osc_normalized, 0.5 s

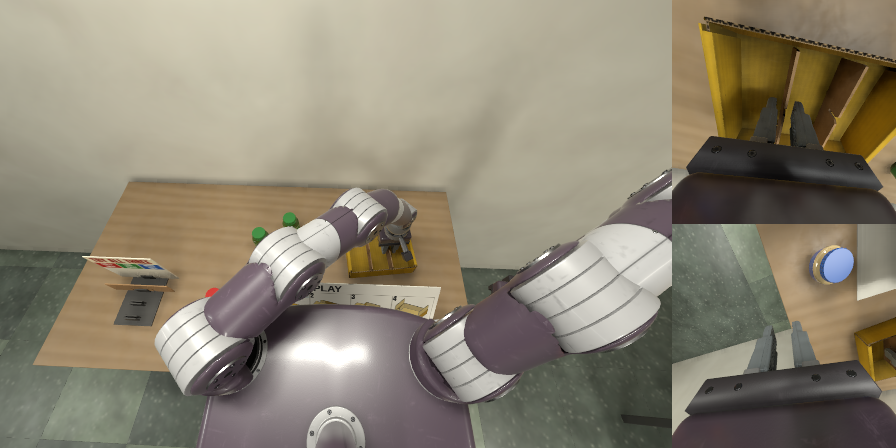R 207 -413 160, 0 0 -100, 16 99 0, 24. L 424 -166 48, 1 0 -100, -12 99 0, 22. Base. Camera 9 -2 913, 51 2 -86, 3 -100 0

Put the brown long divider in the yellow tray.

[0.000, 0.000, 0.000, 0.000, 0.000, 0.000, 0.48, 0.008, -0.007, 0.153, -0.001, 0.014, 0.000, 0.53, 0.000, 0.000, 0.000]
